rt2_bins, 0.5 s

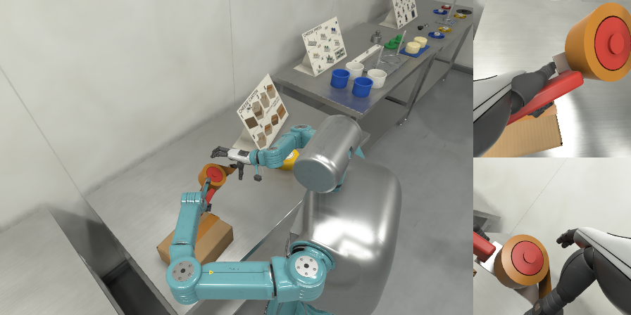R 498 -128 1057, 52 8 -85, 85 -2 52, 96, tips 15 -26 115, 21 120 115, 4 122 116. L 481 14 962, -46 -54 -71, -84 2 54, 0, tips 64 -97 79, 21 -37 75, 4 -40 68. Base. Camera 45 601 1946, 35 -63 -70, -89 -45 -4

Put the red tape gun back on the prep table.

0 148 131 104 130 123 122 0 128 128 128 128 128 128 128 128 128 124 108 126 128 128 128 255 128 128 128 128 128 128 128 128 128 128 128 128
